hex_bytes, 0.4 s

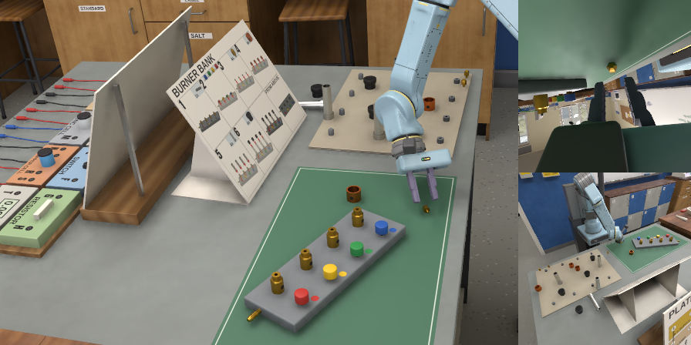R 233 823 1205, 8 71 -70, 99 0 11, 26. Base. Camera 860, -6 52 85, 99 11 0

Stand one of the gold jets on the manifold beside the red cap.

88184A85C8357FF837A37800800800
